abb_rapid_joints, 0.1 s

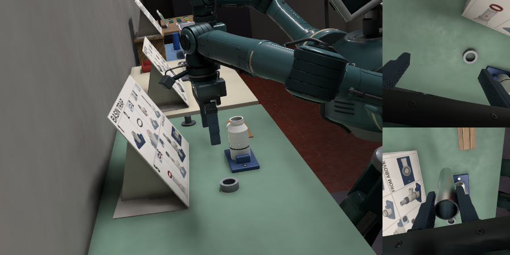R joints -26 129 51 102 -53 98 128, 388 -286 266, 1 -1 -100, -100 -3 -1, 31. L joints 116 26 -95 88 -67 98 -118, 462 92 206, 0 0 -100, 0 -100 0, 110. Torso joints 305. Base. Camera 580 1056 569, -7 -94 -34, -98 13 -15
T_ROB_R: MoveAbsJ [-25.8,128.6,50.7,102.2,-52.9,98.4,128.2], vmax, fine, tool0;
T_ROB_R: g_MoveTo 31.4;
T_ROB_L: MoveAbsJ [116.3,25.8,-94.8,87.6,-66.6,97.8,-117.6], vmax, fine, tool0;
T_ROB_L: g_MoveTo 110.0;
Set_torso [304.9];
Set_base [0.0,0.0,0.0];

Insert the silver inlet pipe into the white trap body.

T_ROB_R: MoveAbsJ [-26.0,133.9,53.5,105.7,-47.9,94.7,134.9], vmax, fine, tool0;
T_ROB_R: g_MoveTo 23.0;
T_ROB_L: MoveAbsJ [116.3,25.9,-94.8,87.7,-66.6,97.7,-117.6], vmax, fine, tool0;
